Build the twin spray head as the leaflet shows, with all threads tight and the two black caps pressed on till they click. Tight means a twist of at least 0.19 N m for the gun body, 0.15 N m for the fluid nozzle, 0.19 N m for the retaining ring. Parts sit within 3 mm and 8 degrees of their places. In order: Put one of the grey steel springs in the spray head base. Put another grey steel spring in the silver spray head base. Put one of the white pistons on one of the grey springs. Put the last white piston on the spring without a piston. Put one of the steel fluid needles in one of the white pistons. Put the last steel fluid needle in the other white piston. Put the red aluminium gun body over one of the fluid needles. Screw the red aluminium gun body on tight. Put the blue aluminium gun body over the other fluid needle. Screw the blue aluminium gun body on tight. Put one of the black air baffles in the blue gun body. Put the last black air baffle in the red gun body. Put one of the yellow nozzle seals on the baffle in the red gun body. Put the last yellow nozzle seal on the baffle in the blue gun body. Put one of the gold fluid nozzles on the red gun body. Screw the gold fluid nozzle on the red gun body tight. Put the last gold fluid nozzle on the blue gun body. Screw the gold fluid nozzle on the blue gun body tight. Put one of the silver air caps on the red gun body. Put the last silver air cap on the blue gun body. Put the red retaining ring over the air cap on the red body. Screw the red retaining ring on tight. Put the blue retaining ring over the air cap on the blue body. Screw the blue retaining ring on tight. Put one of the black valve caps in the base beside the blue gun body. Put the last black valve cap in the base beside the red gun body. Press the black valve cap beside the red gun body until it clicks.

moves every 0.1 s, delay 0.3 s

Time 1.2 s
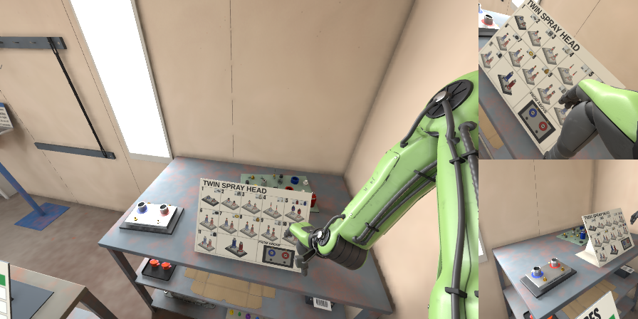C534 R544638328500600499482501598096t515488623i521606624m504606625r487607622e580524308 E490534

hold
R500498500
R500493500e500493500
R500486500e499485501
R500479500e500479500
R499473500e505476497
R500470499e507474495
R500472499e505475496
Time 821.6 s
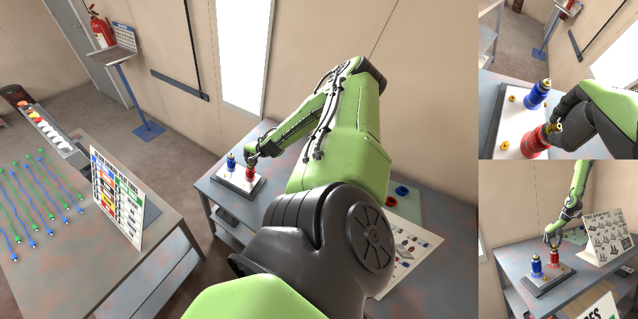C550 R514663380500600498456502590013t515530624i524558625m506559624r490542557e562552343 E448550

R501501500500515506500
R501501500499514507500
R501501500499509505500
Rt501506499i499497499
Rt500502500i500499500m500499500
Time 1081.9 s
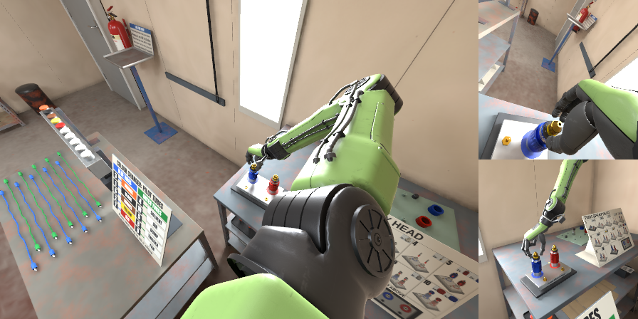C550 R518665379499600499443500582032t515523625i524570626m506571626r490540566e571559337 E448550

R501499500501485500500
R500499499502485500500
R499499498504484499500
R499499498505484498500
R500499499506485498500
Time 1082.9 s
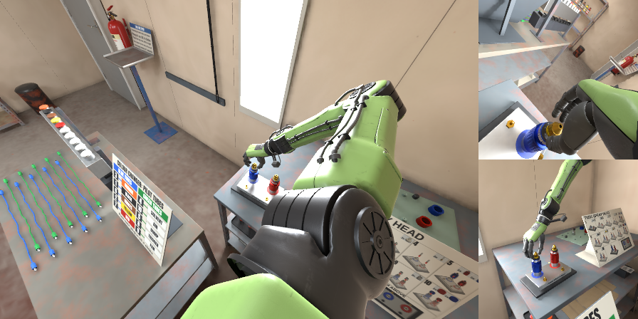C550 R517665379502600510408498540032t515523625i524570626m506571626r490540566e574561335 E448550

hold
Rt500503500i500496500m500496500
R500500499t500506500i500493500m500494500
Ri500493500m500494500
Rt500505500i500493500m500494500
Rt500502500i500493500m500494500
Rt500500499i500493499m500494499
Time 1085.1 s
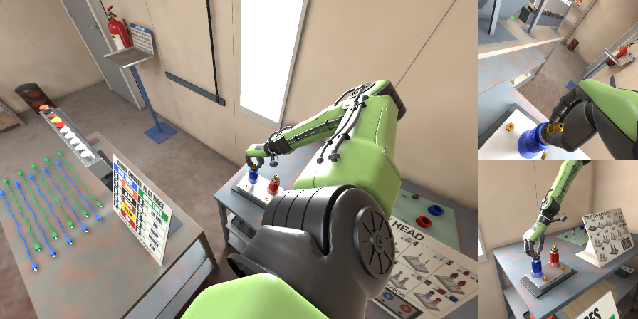C550 R518665379502600504415499553013t514531624i524557626m507560625r490541558e573560336 E448550

R500500500500515499500t503508499m500496499
R500500500500515501500
R500499500499515502500t503509498
R501499500498516503500t503510497i498495498m500496498
R501499500498516500500t502508498m500496498
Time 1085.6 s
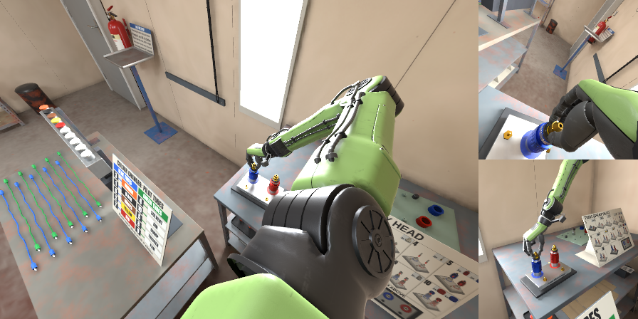C550 R518666379501600500433501574013t514530624i524557626m506559625r490542557e572559337 E448550

R499499500498515496500
R499500500499515495500r500500501
R498500500501515498500i499493498m500495498
R500500500501516503500
R502500500500516507500t503510497r500501499
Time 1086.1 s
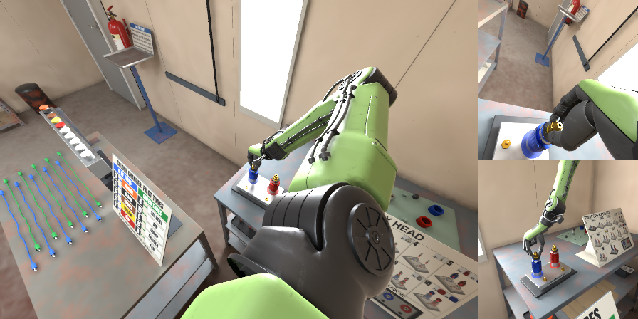C550 R518665379500600497456503590013t516531624i524558626m506560625r490542556e565555341 E448550

R502500500499515508500t503508498i499496499m500496499
R502500499498515509500
R501500499499510506500
Rt502507498m500497498r500499501
R500500499500501500500t501503499i499498499m500499499r500500501
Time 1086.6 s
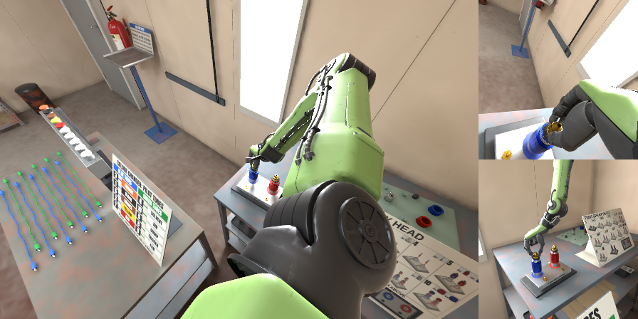C550 R518665379493600497482501598013t515530625i524557626m506559625r490543556e557552345 E448550

Rt500499500i500501500m500501500r500501500
Rt500498500i500502500m500502500r500501499
Rt500497500i500503500m500503500
Rt500496500i500504500m500504500
Rt500492500i500512499m500510500r500498504
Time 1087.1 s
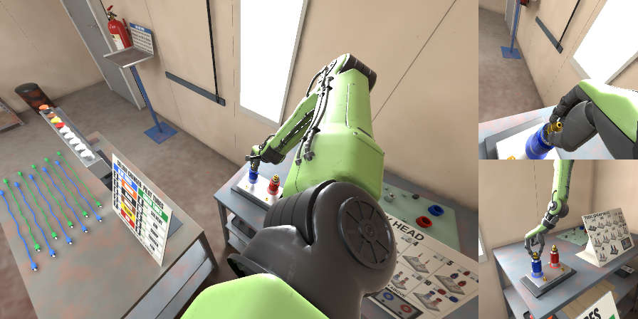C550 R518665379488599497492502600014t515530624i524558626m506560625r490543557e558552344 E448550

Rt500496500i500510499m500508500r500499505
Rm500505500r500499505
Ri499501500r500499505
R499499500500499500500r500498504
R499500500500495497500r500499504
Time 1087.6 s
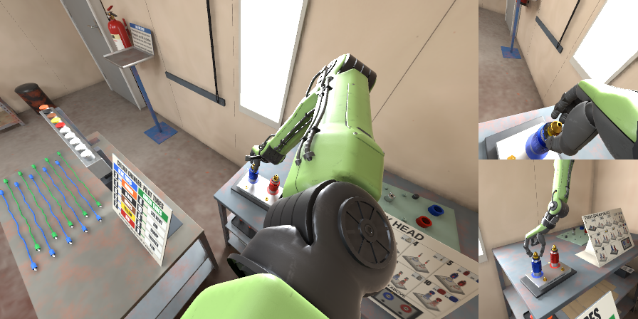C550 R518665379488599497492502600032t515523624i524569625m506570625r490542559e558552345 E448550

R499500500501489494500r500499502
R498500500502485491500
R498500500502485491500
R499500499500485494500
R499500499499485497500
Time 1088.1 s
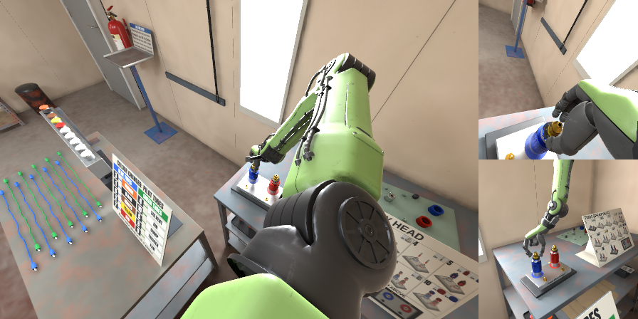C550 R518665379492600497484502599033t515523624i523570625m506571625r490540566e557552345 E448550

R501499500499484501500
R502499500501484505500
R501501499502485505500
R499501498502485501500
R498501500502484498500
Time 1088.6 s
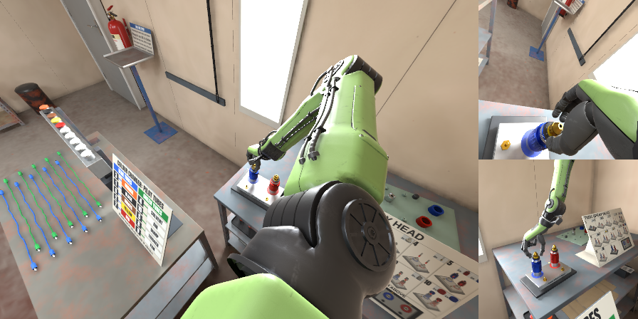C550 R518665379502600497458504591033t515523624i523570625m506571625r490540566e563553342 E448550

R497501501501484497500
R499500501500485499500
R500500499500485500500
R501499499501485501500
R501499499503485500500
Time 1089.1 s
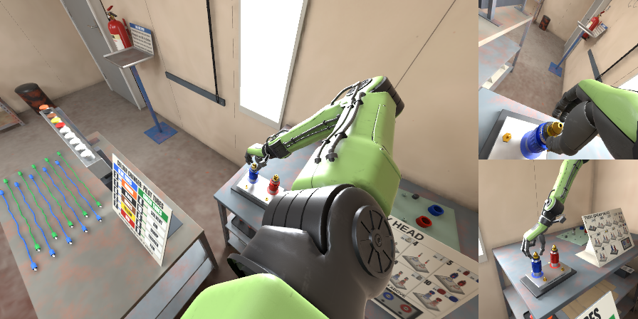C550 R518666379501600500434501575033t515523624i523570625m506571625r490540566e572559337 E448550

R499499499504485499500
R499499499505484498500
R499499499505484498500
R500499498506485498500
R500500498504490498500
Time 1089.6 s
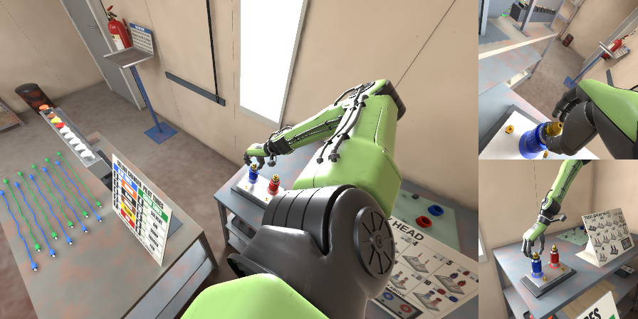C550 R518665379501600503416499555033t515523624i523570625m506571625r490540566e573561336 E448550

R500500499
hold
hold
Rt500505500i500495500m500495500
hold
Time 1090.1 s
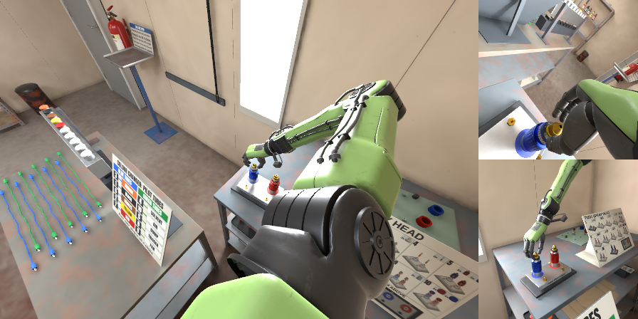C550 R517665379503599511407499536033t515523624i523570625m506571625r490540566e573561335 E448550

Rt500505500i500495500m500495500
Rt500505500i500495500m500495500
Ri500495500m500495500
Rt500499500i500495500m500495500
Ri500494500m500495500
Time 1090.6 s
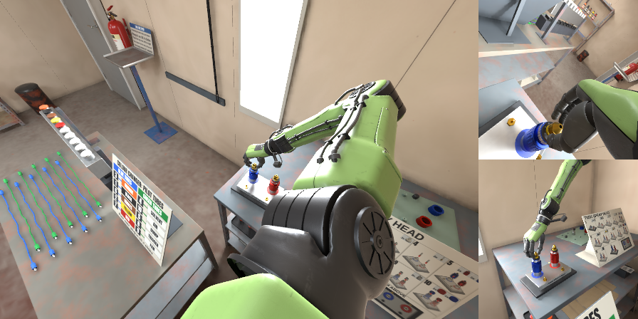C550 R517665379503599511407499536023t515527624i523565625m506566625r490540566e573561335 E448550

Ri500494500m500495500
Ri500494500m500499500
Rt500505499i500498499m500498499
Rt501510498i499497498m500497498r500500498
Ri499498498r500500497
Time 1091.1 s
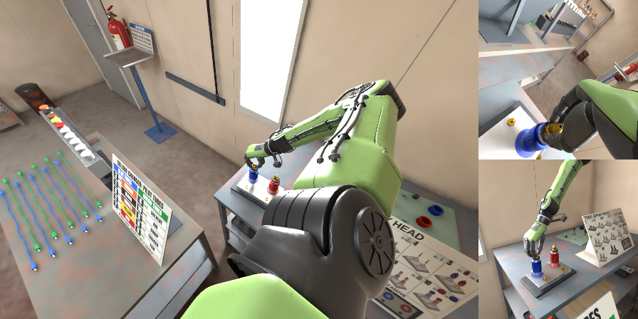C550 R517665379503599511407499536016t515527625i524558626m506559626r490540566e574561335 E448550

Ri499496498m500496498r500500497
Rr500500497
R500499500499502501500r500500497
R500499501497508501500t500508498m499495498r500500497
R500500501495513502500r500500497
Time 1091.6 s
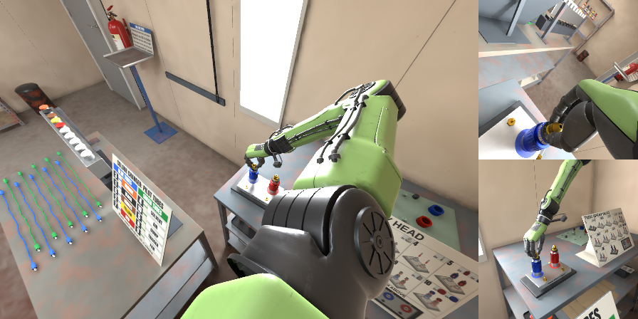C550 R517665378503599511407499536014t515529624i524557625m507559625r490540563e573561335 E448550

R500500501495515502500t501509498
R500500501495516502500i499495499r500501498
R500500501495516502500
R500501501496516501500r500501499
R500501500499515500500t501509498r500501499
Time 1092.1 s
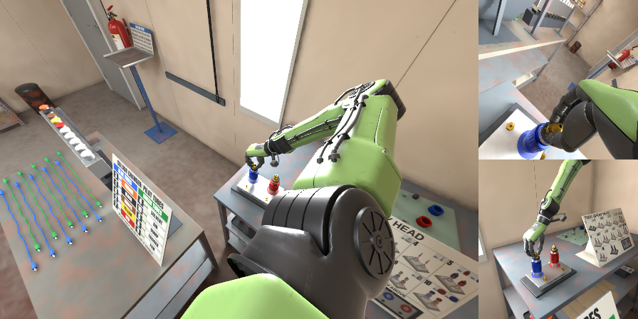C550 R518665379502600505413499550013t515529624i524557625m506558625r490540559e573560336 E448550

R500501499500515499500
R500500499500515500500t501510497i499495498r500501499
R501500500499515501500t501511497m500495498
R501500500499516503500r499501499
R501499500498516502500
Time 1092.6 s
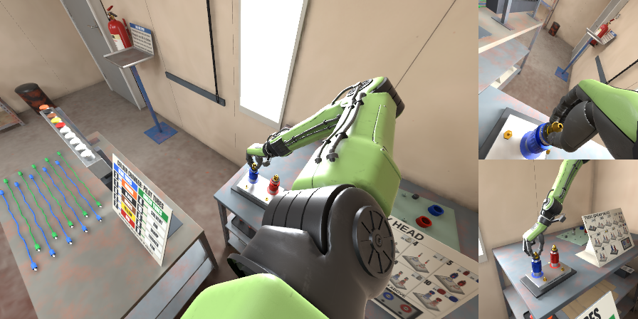C550 R518665379501600500431501572013t515529624i524557626m506558625r490542557e572559337 E448550

R501499500498516498500
R499500500499515495500
R498501500501515496500t501509498i498493498m500493498
R499500499501515500500
R501500499500515505500
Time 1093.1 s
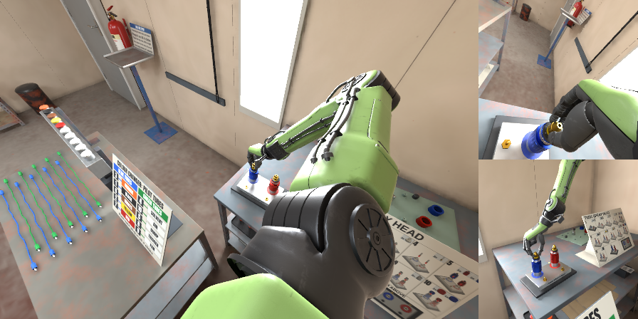C550 R518665379499600497454502589013t515531624i524558626m506559625r489543556e568556339 E448550

R502500499499515508500
R502500499498516509500
R502500499498513508500
R501500499499507504500
Rt501506499i499496499m500496499
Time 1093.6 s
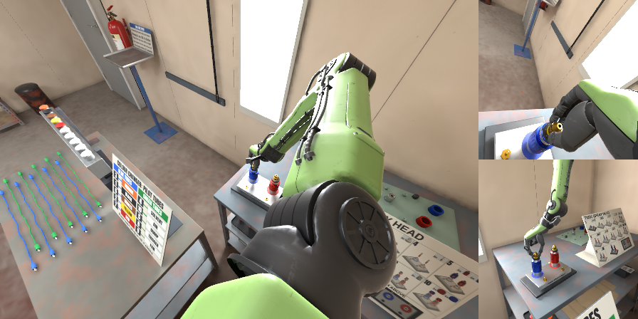C550 R518665379495600498479501598013t514530624i524557626m506558626r489543556e557552345 E448550

R500500499500500500500t500501500i500499500m500499500
Rt500499500i500501500m500501500
Rt500498500i500502500m500503500
Rt500496500i500504500m500504500
Rt500494499i500508499m500508499r500499502
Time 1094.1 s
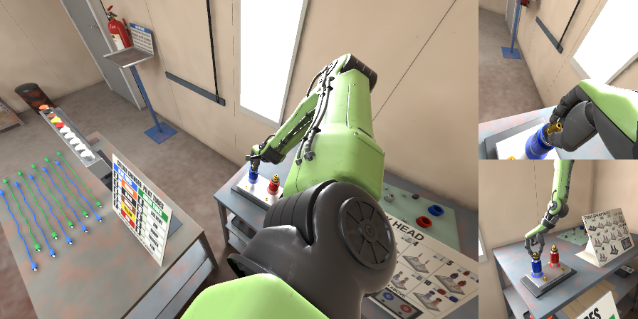C550 R518665379488599497491502600014t515529625i524558626m506559626r489543556e558552344 E448550

Rt500494500i500512499m500510499r500499505
Rt501498500i500509500m500507500r501497506
Ri500504500m500503500r501498506
Rr500499505
R499500500500498499500
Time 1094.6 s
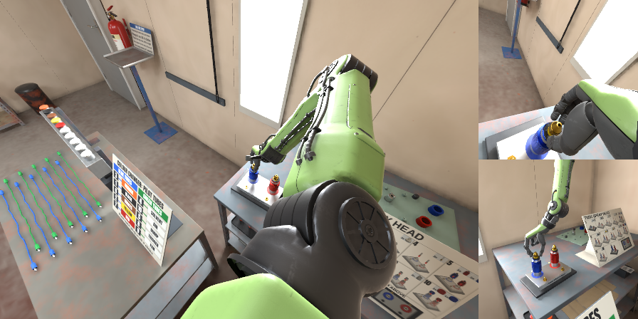C550 R518665379488599497491502600029t514523624i524566625m506568625r489542558e558552344 E448550

R499500500501492495500r500500502
R498500500502487492500
R497500500502485491500
R498500500501485492500
R499500500499485495500
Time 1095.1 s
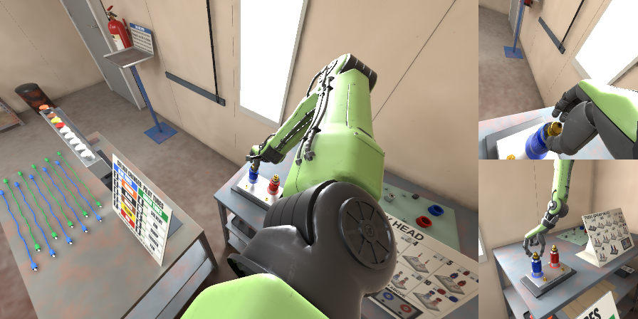C550 R518665379491600497487502599032t515523625i524570625m506571625r490540565e558552345 E448550

R501499500499484499500
R502499499500484504500
R502500499501485506500
R500501498502485502500
R498501499502484498500
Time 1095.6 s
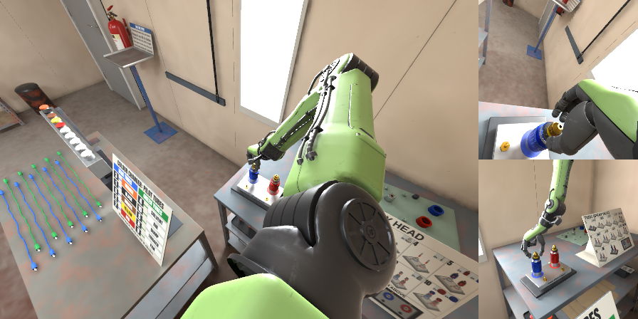C550 R518665379502600497460504592032t515523625i524570625m506571625r490540566e561552343 E448550

R497501500501484498500
R498501500501485499500
R500500500500485500500
R501499499500485500500
R500499499502485500500
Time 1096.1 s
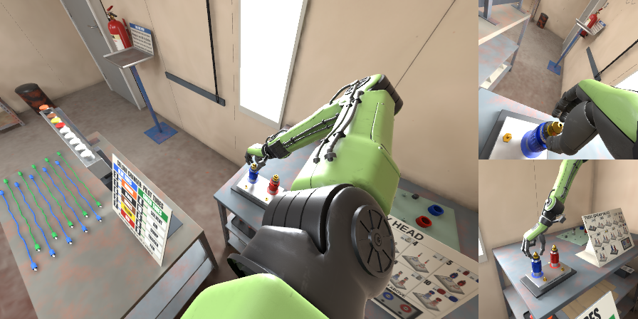C550 R518666379501600499436501577032t515523625i524570625m506571625r490540566e572559337 E448550

R499500499504485499500
R499499499505485499500
R500499499505484498500
R500499499505485498500
R500500499505487498500
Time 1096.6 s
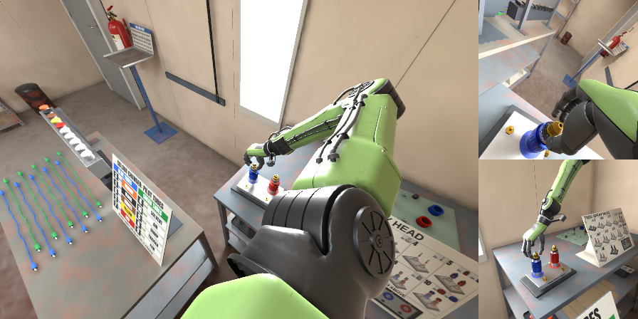C550 R518666379501600501419500559032t515523625i524570625m506571625r490540566e573560336 E448550

R500500499503493499500
hold
hold
Rt500506500i500495500m500495500
hold
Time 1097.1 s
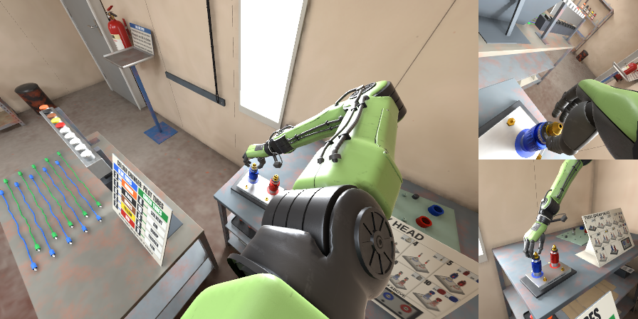C550 R518665378503599511407498536032t515523625i524570625m506571625r490540566e574561335 E448550

Rt500505500i500495500m500495500
Rt500505500i500495500m500495500
Rt499500500i500495500m500495500
Rt500499500i500495500m500495500
Ri500494500m500495500
Ri500494500m500495500
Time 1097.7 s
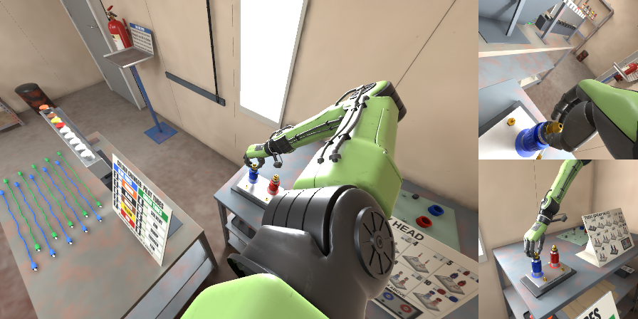C550 R518665378503599511407498536020t515529625i524564625m506564625r490540566e574561335 E448550

Rm500500499
R500500500t500507499i499498499m500498499
R500500500499502500500t501512497i499498498m500496498r500501498
R500500501497508501500t500509498m500496499r500500497
R500500501495513502500i499497499r500500497
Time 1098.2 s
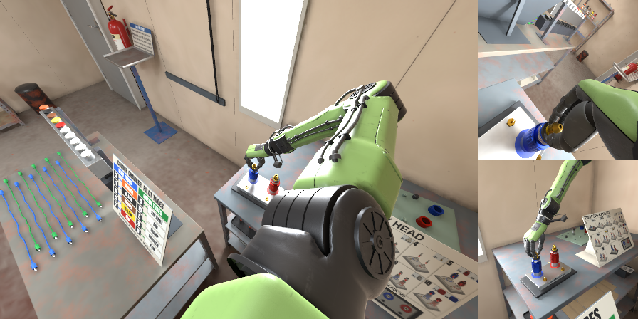C550 R518665378503599511407498536016t515527625i525557626m506559626r490540566e574561335 E448550

R500500502495515502500m499496498r500500497
R500500502495515502500r500500497
R500501501495515502500
R500501501496516501500r500501497
R500501501498516500500
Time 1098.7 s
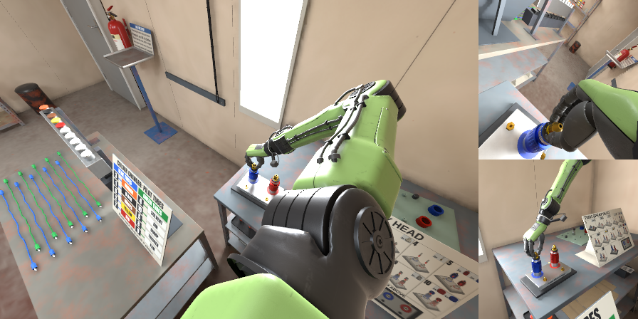C550 R518665379502600505414499550014t515530625i524558625m507560625r490540562e573561336 E448550

R500501500500515499500
R501501500500515500500
R501500500500515501500t501509498i499496499m500496499r500501499
R501500500499516503500r500501498
R502500500498516502500t501510497i499495498m500495498
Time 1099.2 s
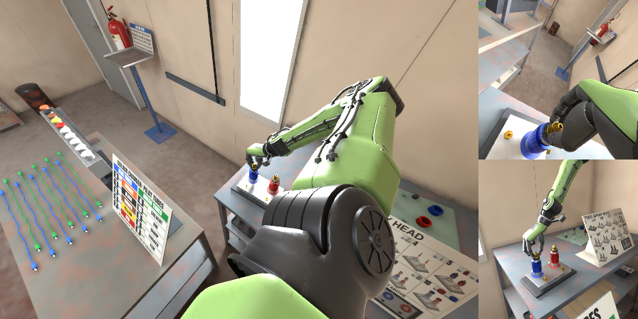C550 R518665379501600500431501572014t515530625i524558625m506559625r490541558e572559337 E448550

R501499501498515498500t501507498i499497498m500496498r500501499
R499500501498515495500i499495498m500495498
R499501500500516496500t500507498m500494498
R499501500501516500500m500495498
R501500499500515505500t500507498i499497499m500497499
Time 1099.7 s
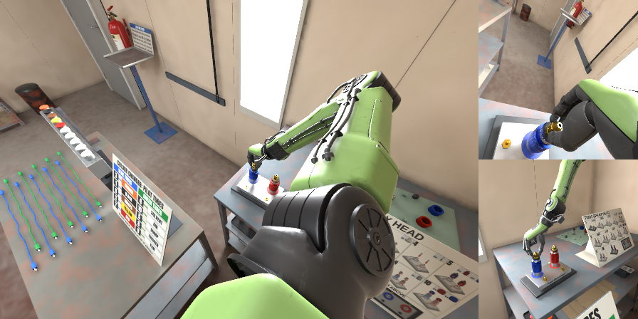C550 R518665379499600497453502588014t516531624i524559626m506560625r490543556e568556339 E448550

R502500499499515508500
R503500500499515509500r500499501
R502500500499513507500t501507498m499495498
R501500499499507504500t500509498i499495498
Rt500505499i500497499m500497499
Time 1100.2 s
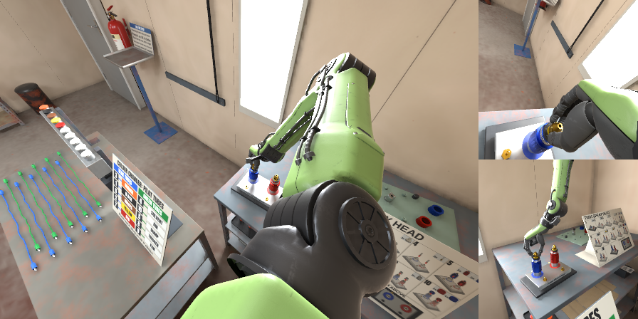C550 R518665379497600497477502597014t515530624i524558625m507560625r490543556e558552345 E448550

Rt500501500i500499500m501500500
R500500500500500500500t500498500i500502500m501501500
Rt500497500i500503500m500503500
Rt500496500i500504500m500504500
Rt500494500i500508500m500508500r500500501
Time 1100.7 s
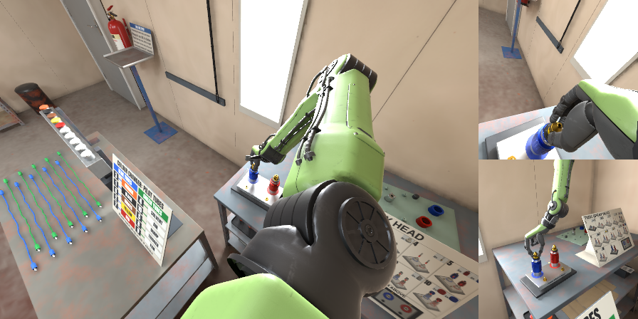C550 R518665379488599497491502600014t515530624i524558625m506560625r490542557e558552344 E448550

Rt500496500i500509500m500507500r500499504
Rt500498500r500499505
Rr500499506
Rr500499505
R500500500501498499500
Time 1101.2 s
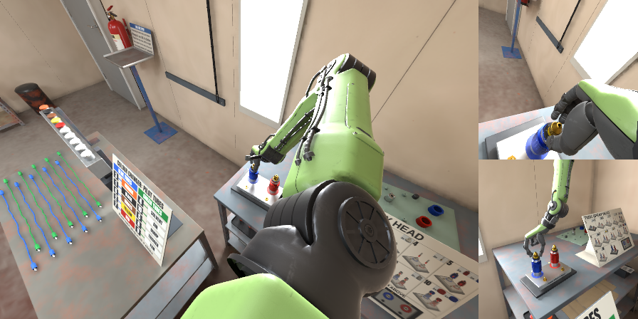C550 R518665379488599497491502600029t515523624i524567625m507568625r490542559e557552345 E448550

R499500500501492495500
R498500499501487492500
R497500499502485491500
R498500499501485492500
R499499499499484496500
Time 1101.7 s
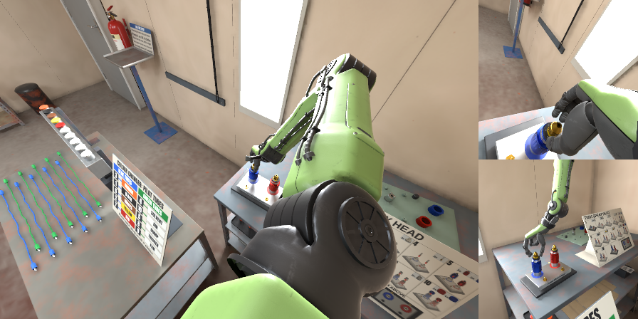C550 R518665379491600497487502599032t515523624i524570625m507570625r490540565e557552345 E448550

R501499500499484500500
R502499500500485504500
R501500499501485505500
R500501499502484502500
R499501499502484498500
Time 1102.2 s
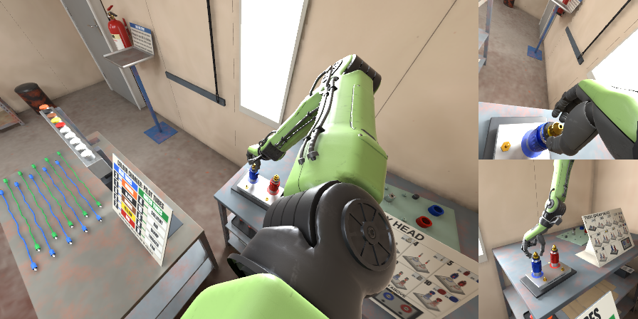C550 R518665379502600497460503592032t515523624i524570625m507570625r490540566e562553343 E448550

R498500500501485498500
R498500500501485499500
R500500500500485500500
R502500499501484500500
R501500499502484500500
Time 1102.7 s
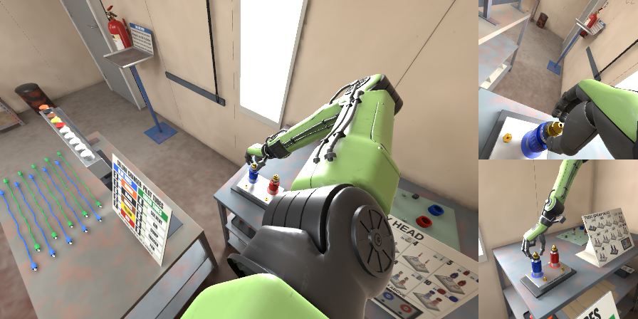C550 R518666379501600499436501577032t515523624i524570625m507570625r490540566e572559337 E448550

R499499499503485499500
R499499499504485498500
R499499499505485498500
R500500499506485498500
R500500499505487498500
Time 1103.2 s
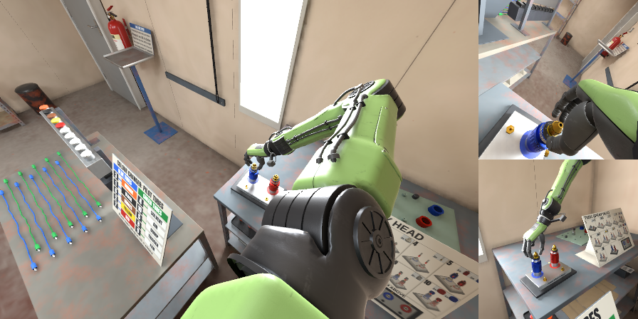C550 R518666379501600502418500557032t515523624i524570625m507570625r490540566e573560336 E448550

R500500499503493499500
hold
hold
R500499499500500500500
hold
